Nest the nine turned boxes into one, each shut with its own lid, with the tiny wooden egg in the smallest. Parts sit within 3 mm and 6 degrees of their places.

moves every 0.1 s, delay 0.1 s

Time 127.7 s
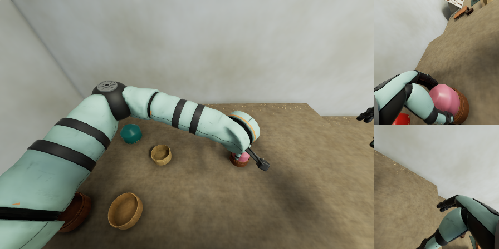C544 R605559300500600501555499583081t513490603i518589604m503589605e628522214 L545595312501600502430502428051t513495604i520431606m505432605e456539311 E512532

Lt500501500i500499500m500499500
Lt500502500i500498500m500498500
Lt500502500i500498500m500498500
Lt500505500i500493500m500493500
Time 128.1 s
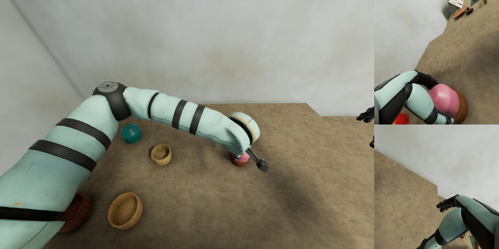C544 R605559300500600501555499583081t513490603i518589604m503589605e628522214 L545595312501600502430502428056t512498604i520429606m505430606e456539311 E512532

Lt500509500i500488500m500487500
Li500489500
Lt500503500
L499497499
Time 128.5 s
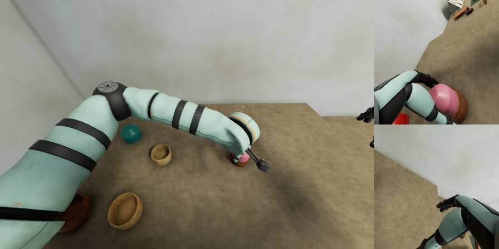C544 R605559300500600501555499583081t513490603i518589604m503589605e628522214 L545595312501600502430502428077t512506604i520417606m505418606e456539311 E512532

L499491499
L499484499
L498477499
L498473499
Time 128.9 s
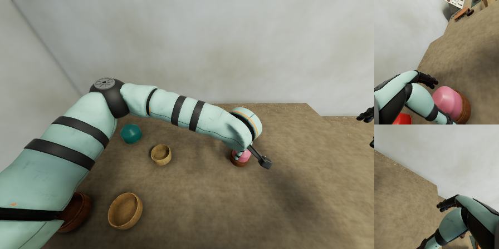C544 R605559300500600501555499583081t513490603i518589604m503589605e628522214 L545591312501600502430502428077t512505605i520416606m505417606e456537311 E512532

L498477499
L499482499
L499490499
hold
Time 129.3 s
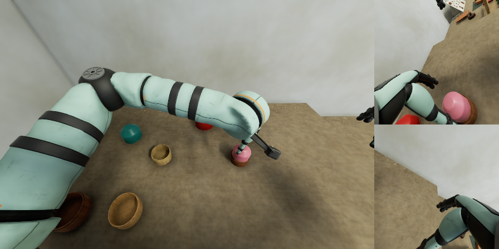C544 R605559300500600501555499583081t513490603i518589604m503589605e628522214 L545582312501600502430502428077t512505605i520416606m505416606e455531310 E512532

L499498500
hold
L499499499 B500500501
B500500509
